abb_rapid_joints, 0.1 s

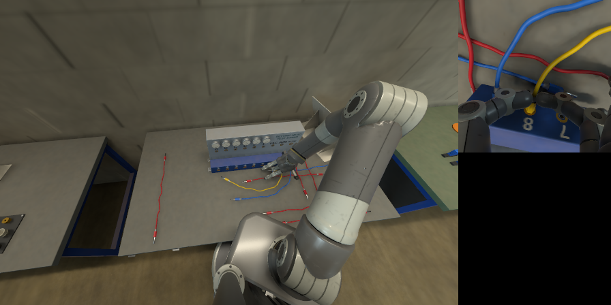R joints 2 44 8 122 -66 3 -62, 548 65 837, 22 8 -97, -64 76 -8, 4, tips 0 -15 158, 30 113 166, 0 12 159, -30 111 168. Torso joints 840. Base. Head 24 56. Camera 5 185 1697, 51 22 -83, 40 -92 0
MoveAbsJ [1.7,44.1,8.2,122.3,-66.2,2.6,-62.4], vmax, fine, tool0;
g_MoveTo 3.7;
Set_thumb [0.0,-15.3,158.5];
Set_index [30.3,112.7,166.3];
Set_middle [0.0,11.7,159.2];
Set_ring [-30.3,110.5,167.7];
Set_torso [840.5];
Set_base [0.0,0.0,0.0];
Set_head [23.6,56.5];

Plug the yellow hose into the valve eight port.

MoveAbsJ [1.2,44.1,8.0,122.0,-66.3,2.6,-62.4], vmax, fine, tool0;
g_MoveTo 15.6;
Set_thumb [0.0,-21.3,157.5];
Set_index [30.3,123.8,157.0];
Set_middle [0.0,18.2,160.3];
Set_ring [-30.3,124.5,157.7];
Set_base [-0.1,0.0,0.0];
